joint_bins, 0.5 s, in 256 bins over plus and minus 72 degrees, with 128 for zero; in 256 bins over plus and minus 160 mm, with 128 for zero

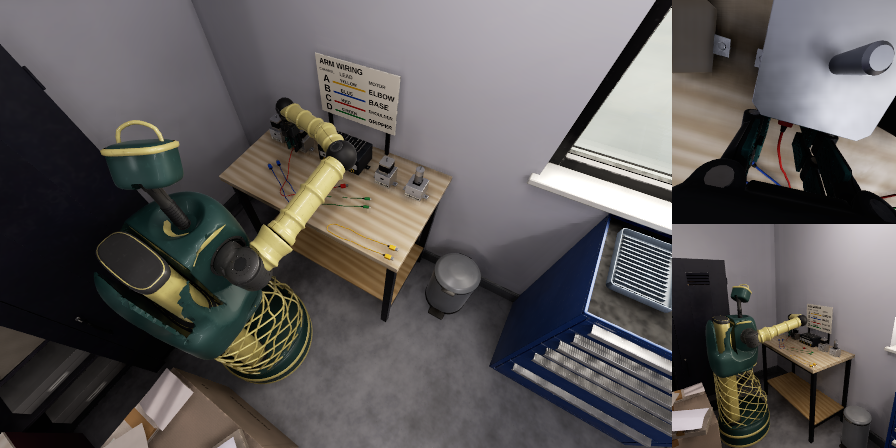R joints 103 9 78 83 104 82 -109, 763 175 64, 0 0 -100, 2 -100 0, 36. Torso joints 552. Base. Camera -109 -789 1201, 42 37 -83, 56 -82 -8

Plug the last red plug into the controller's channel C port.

134 137 132 137 132 133 135 82 128 128 128 128
